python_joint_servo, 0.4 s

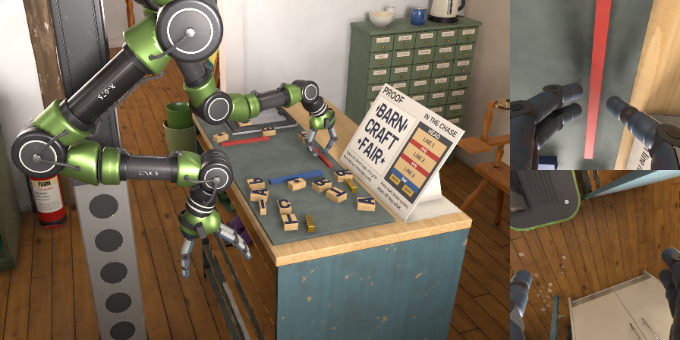R joints 10 -58 142 -1 -107 -3, 108 -225 96, 27 -3 -96, 96 -11 27, 126, tips 0 -75 146, 12 74 147, -12 74 147. L joints 16 16 75 12 -53 161, 617 355 36, 0 0 -100, 100 2 0, 24, tips 0 20 145, 12 -21 146, -12 -20 146. Torso joints 755. Base. Camera -107 -1243 876, 26 85 -47, 96 -29 -1
right.servo_j([0.171, -1.020, 2.470, -0.023, -1.874, -0.056])
right.gripper.move(0.126)
right.move_thumb(0.000, -0.075, 0.146)
right.move_index(0.012, 0.074, 0.147)
right.move_middle(-0.012, 0.074, 0.147)
left.servo_j([0.277, 0.285, 1.313, 0.208, -0.930, 2.814])
left.gripper.move(0.024)
left.move_thumb(0.000, 0.020, 0.145)
left.move_index(0.012, -0.021, 0.146)
left.move_middle(-0.012, -0.020, 0.146)
torso.move(0.755)
base.move(0.000, 0.000, 0.000)

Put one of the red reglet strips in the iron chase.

right.servo_j([0.166, -1.019, 2.470, -0.021, -1.875, -0.051])
left.servo_j([0.277, 0.288, 1.275, 0.213, -0.892, 2.804])
left.gripper.move(0.020)
left.move_thumb(0.000, 0.019, 0.145)
left.move_index(0.012, -0.019, 0.147)
left.move_middle(-0.012, -0.018, 0.147)
